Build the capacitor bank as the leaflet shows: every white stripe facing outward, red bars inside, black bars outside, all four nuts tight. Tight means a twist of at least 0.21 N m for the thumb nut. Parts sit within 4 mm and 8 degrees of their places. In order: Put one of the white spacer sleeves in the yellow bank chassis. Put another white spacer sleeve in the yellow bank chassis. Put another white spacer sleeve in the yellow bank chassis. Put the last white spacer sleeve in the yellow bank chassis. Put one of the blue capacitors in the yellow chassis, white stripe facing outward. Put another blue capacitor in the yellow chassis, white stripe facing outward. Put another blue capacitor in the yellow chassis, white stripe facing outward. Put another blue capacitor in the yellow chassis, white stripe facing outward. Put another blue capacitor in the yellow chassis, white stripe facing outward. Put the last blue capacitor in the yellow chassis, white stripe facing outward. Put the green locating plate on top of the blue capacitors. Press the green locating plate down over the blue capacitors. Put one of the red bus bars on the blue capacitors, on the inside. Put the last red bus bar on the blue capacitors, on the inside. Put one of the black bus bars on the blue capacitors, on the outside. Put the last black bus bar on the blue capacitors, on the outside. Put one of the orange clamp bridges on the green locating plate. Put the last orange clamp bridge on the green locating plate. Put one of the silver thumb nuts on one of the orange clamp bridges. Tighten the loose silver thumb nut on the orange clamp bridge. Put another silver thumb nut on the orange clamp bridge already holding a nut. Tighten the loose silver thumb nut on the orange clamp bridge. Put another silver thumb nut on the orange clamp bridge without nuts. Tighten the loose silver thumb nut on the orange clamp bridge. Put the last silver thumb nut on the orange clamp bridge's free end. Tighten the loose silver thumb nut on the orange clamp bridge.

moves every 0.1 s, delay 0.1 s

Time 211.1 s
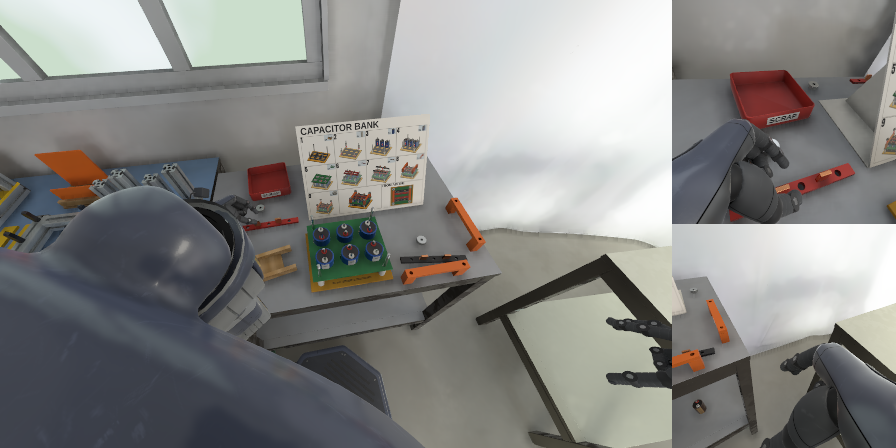C555 R624612266460587529562502578094t515491624i524598627m506602625r490540566l479539559e586620193 L432643362570571498507491401015t515475625i515432625m507457574r490460566l479460559e444630285 E535554

L504497501501517506500
L504498501502517506500
L504499501503517505500
L504499501503518505500
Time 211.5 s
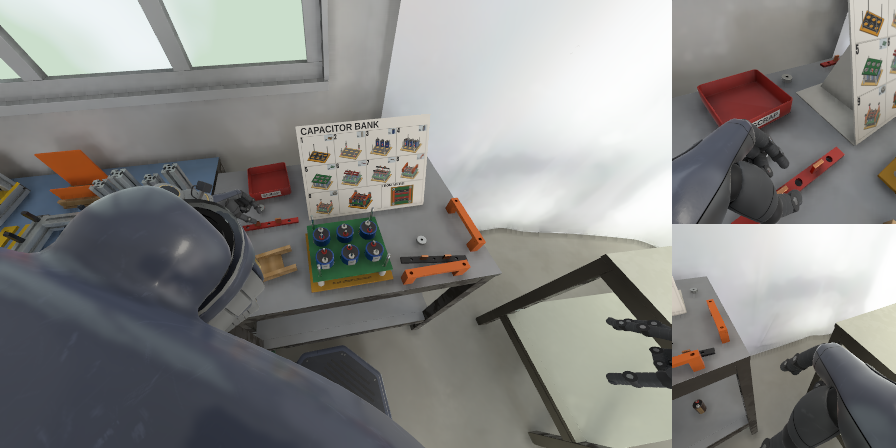C555 R624612266460587529562502578094t515491624i524598627m506602625r490540566l479539559e586620193 L433642362561578483482492402015t515475625i515432625m507457574r490460566l478461560e439627290 E535554

L504498501503518505500
L504498501503517505500
L505499501504517505500
L505499501504517505500
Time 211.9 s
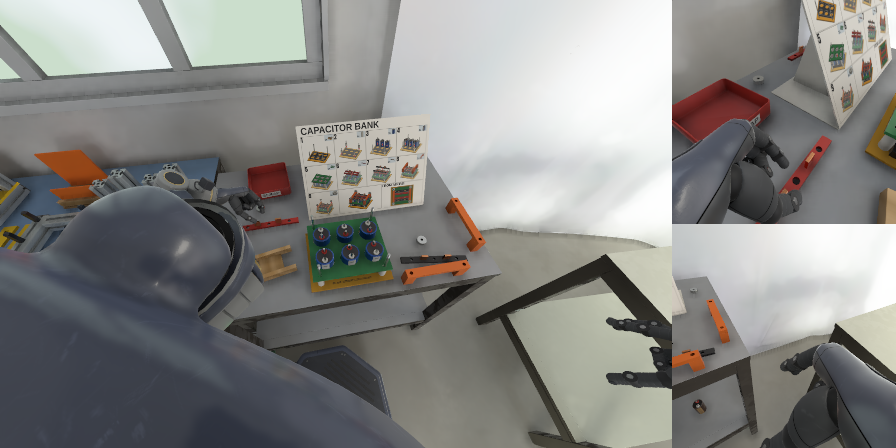C555 R624612266460587529562502578094t515491624i524598627m506602625r490540566l479539559e586620193 L435642363548583472457494410015t515475625i515432625m507457574r490460566l478461560e434624295 E535554

L505499500504517505500
L504499500505517504500
L505499500505517504500
L505499500505517504500
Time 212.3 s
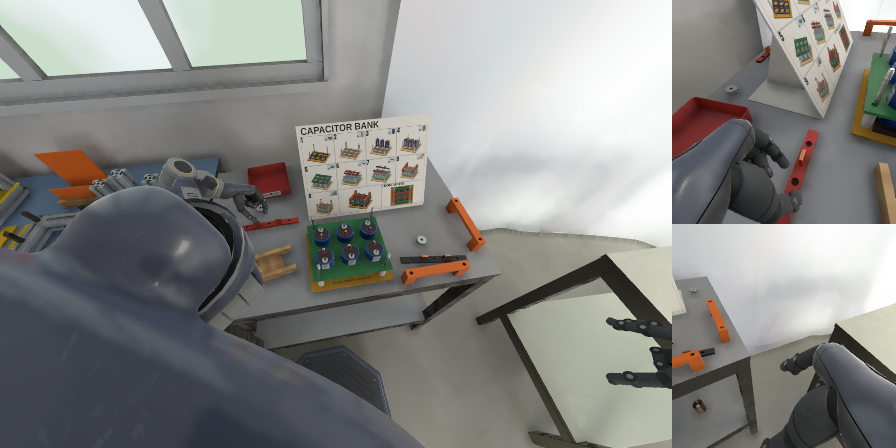C555 R624612266460587529562502578094t515491624i524598627m506602625r490540566l479539559e586620193 L436642363534588467435496424015t515475625i515432625m507457574r490460566l478461560e432621299 E535554

L504499500505517503500
L504499500505517503500
L505499500506517503500e490493504
L505499499506517502500e487492502
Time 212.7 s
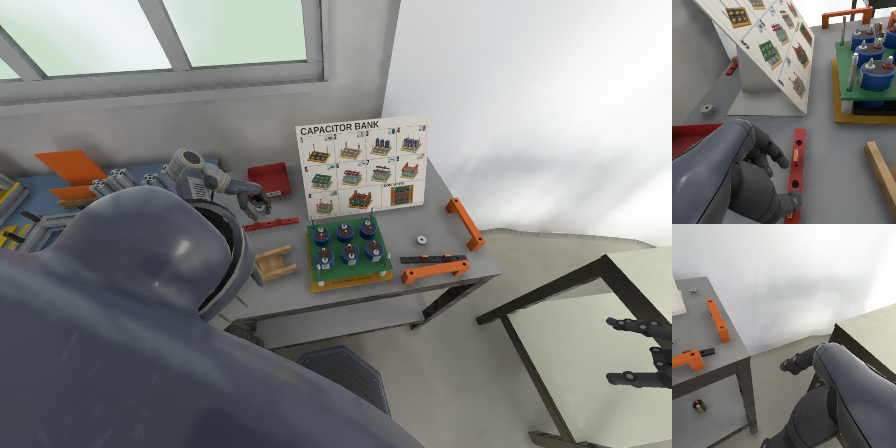C555 R624612266460587529562502578094t515491624i524598627m506602625r490540566l479539559e586620192 L438642364519592467416497446015t515475625i515432625m507457574r490460566l478461560e429619301 E535554

L504499499506517501500e487491502
L504499499506517501500e488491503
L504500499506516501500e488491502
L503500499505514501500e489492502
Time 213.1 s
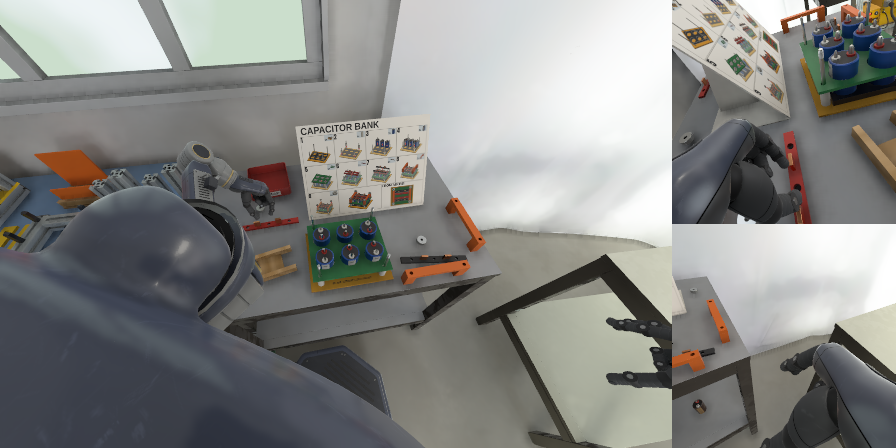C555 R624612266460587529562502578094t515491624i524598627m506602625r490540566l479539559e586620193 L440642364509595471406499466015t515475625i515432625m507457574r490460566l478461560e424615302 E535554

L502499499504511500500e490492501
L501499499502506500500
L500500499501502500500
hold
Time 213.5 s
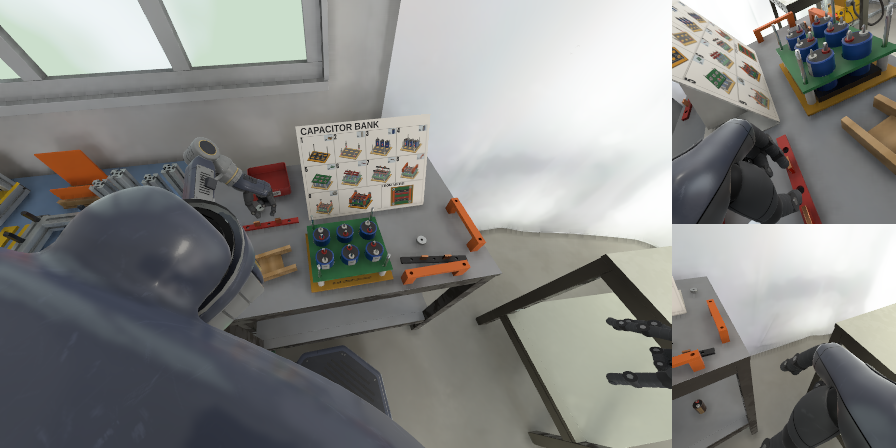C555 R624612266460587529562502578094t515491624i524598627m506602625r490540566l479539559e586620193 L440643364505597475402500479015t515475625i515432625m507457574r490460566l478461560e421613303 E535554

L500499499
Lt500503500i500497500
Lt500512500i500489500
Lt500520500i500481500
Lt500525500i500475500
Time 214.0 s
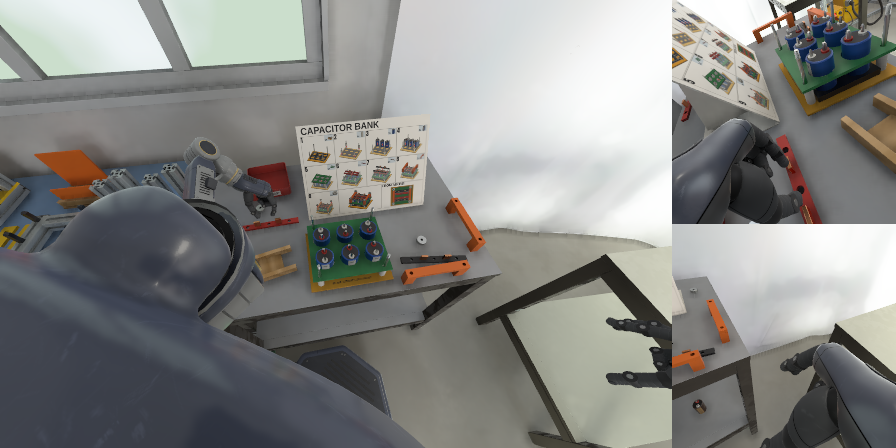C555 R624612266460587529562502578094t515491624i524598627m506602625r490540566l479539559e586620193 L440642364505597475402500479025t515481625i515425625m507457574r490460566l478461560e421613303 E535554

Lt500526498i500477499
Lt500519498i500484499
Li500490498
hold
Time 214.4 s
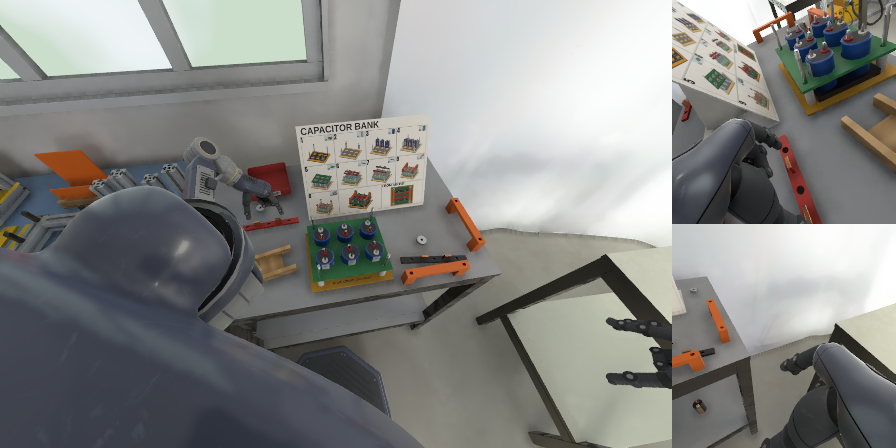C555 R624612266460587529562502578094t515491624i524598627m506602625r490540566l479539559e586620193 L440642364505597475402500479068t515510623i515397625m507457574r490460566l478461560e421613303 E535554

hold
hold
Li500497499
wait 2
L500499499
hold
L500506498
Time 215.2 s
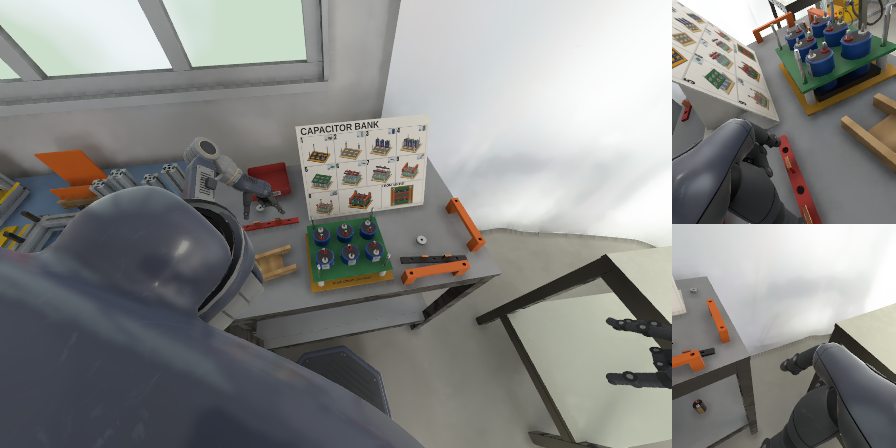C555 R624612266460587529562502578094t515491624i524598627m506602625r490540566l479539559e586620193 L440642364505597475402500479070t515512623i515397625m507457574r490460566l478461560e421613303 E535554

L500514498
L500518498
L500516498
L500509499
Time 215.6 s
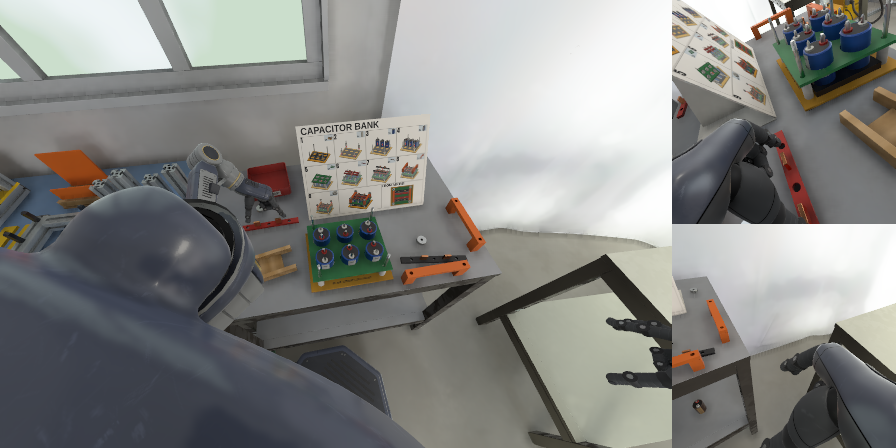C555 R624612266460587529562502578094t515491624i524598627m506602625r490540566l479539559e586620193 L441648363505597475402500479070t515512623i515397625m507457574r490460566l478461560e422615301 E535554

L500503499
L500500499
hold
Lt500497501i500503501
Lt500496501i500505501
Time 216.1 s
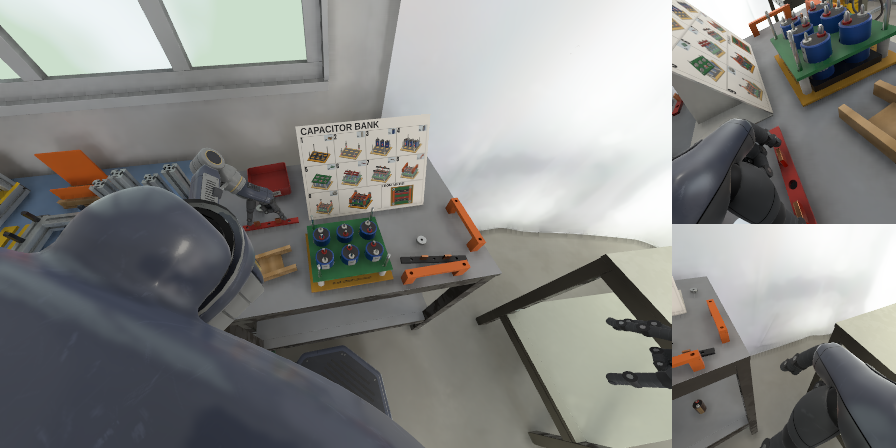C555 R624612266460587529562502578094t515491624i524598627m506602625r490540566l479539559e586620193 L441650363505597475402500479069t515512623i515397625m507457574r490460566l478461560e423615301 E535554

Li500505501
Lt500493501i500504500
Li500504499
Lt500499500i500504500
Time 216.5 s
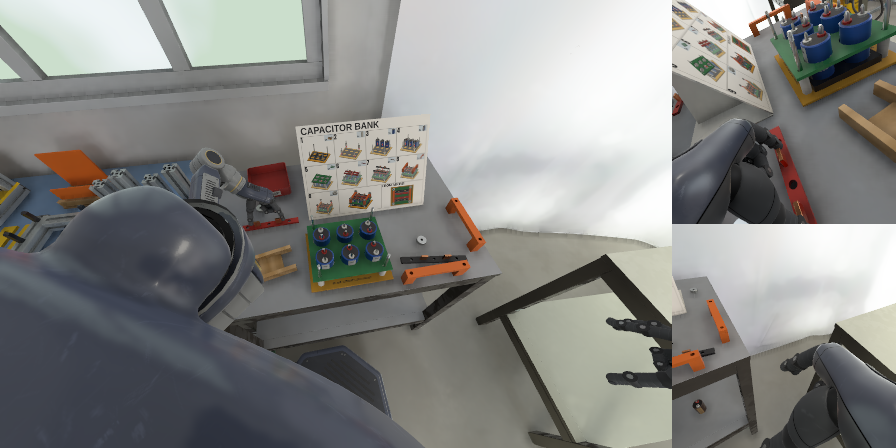C555 R624612266460587529562502578094t515491624i524598627m506602625r490540566l479539559e586620193 L441650363505597475402500479061t515506624i515403625m507457574r490460566l478461560e423615301 E535554

Lt500493502i500507502l500500499
Lt500483503i500516503m500500497r500500497l501500497
Lt501474503i501524502
Lt501475502m500500497r500500497l501499497
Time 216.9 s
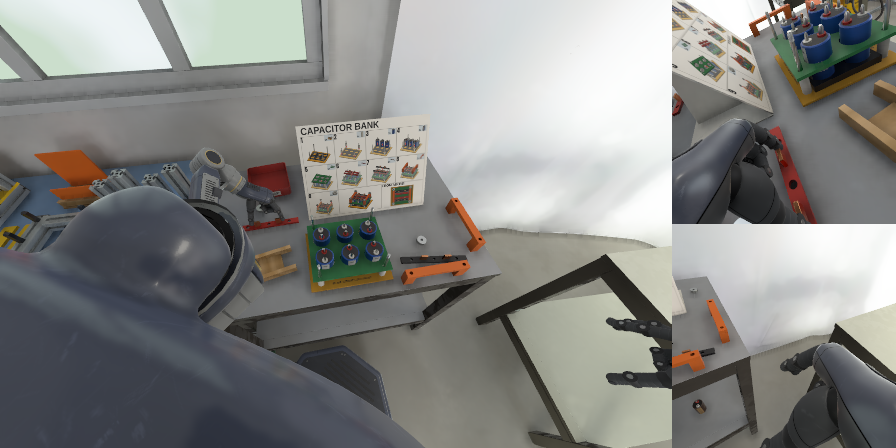C555 R624612266460587529562502578094t515491624i524598627m506602625r490540566l479539559e586620193 L441650364505597475402500479059t515505625i515405626m507457571r490460563l479461557e423615301 E535554

Lm500500497r500500497l501499497
Lm500500497
Lm500500497r500500497l500500498
Lm500500497r500499497l500500498
hold
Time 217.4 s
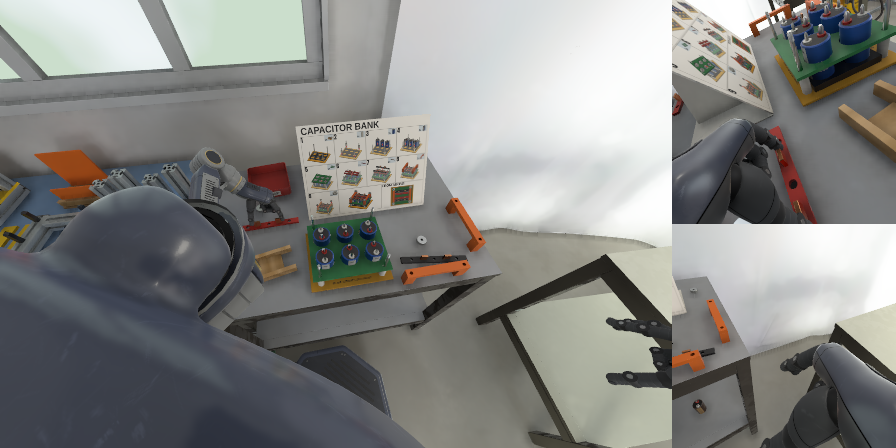C555 R624612266460587529562502578094t515491624i524598627m506602625r490540566l479539559e586620193 L441650364505597475402500479059t515504625i515405626m507456568r490460560l479460554e423615301 E535554

L500499499m500500497r500499498l500499498
L500491499
L501481498t500476502m500499497r500499498
L510472496e493495500
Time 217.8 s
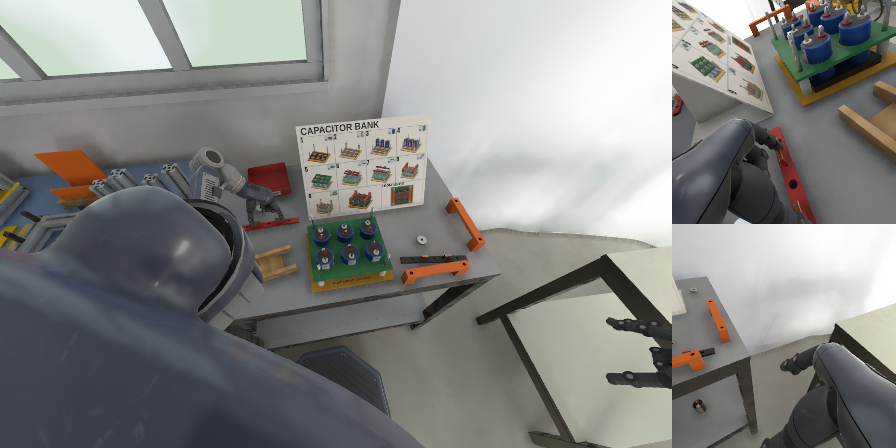C555 R624612266460587529562502578094t515491624i524598627m506602625r490540566l479539559e586620192 L441646363505597475402500479059t515504625i515405626m507456564r490459557l478459552e422614301 E535554

L521465492i501524501l500499499e491494498
L529461488r499499499e489493498
L533460486e489491500
L534460486e485486502
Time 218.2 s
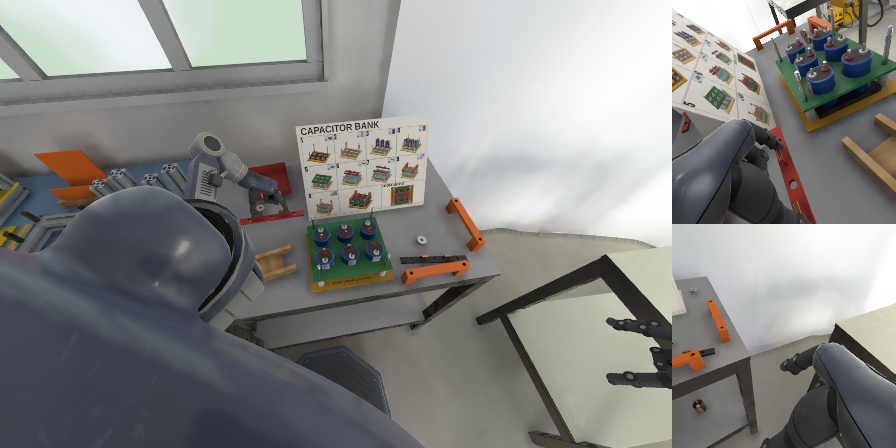C555 R624612266460587529562502578094t515491624i524598627m506602625r490540566l479539559e586620192 L451633360505597475402499479059t514504625i515405626m507455563r490458556l478458551e418611301 E535554

L534460486500501499500e485483506
L534462485e488483509
L535464485e491483512
L540474484e499490513
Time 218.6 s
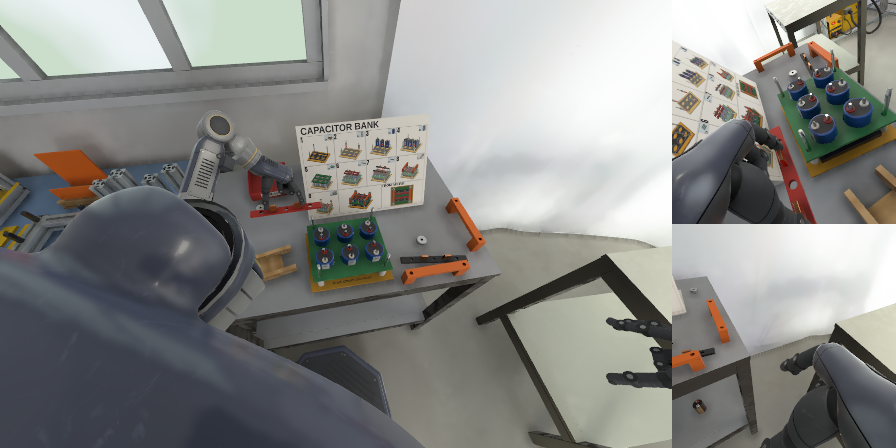C555 R624612266460587529562502578094t515491624i524598627m506602625r490540566l479539559e586620193 L468614354505597475402500480059t514504625i515405626m507455563r490458556l478458551e412604304 E535554

L545486482e508499512
L548500481500501499500e514507509
L547510482e516511507
L546515482e517512506
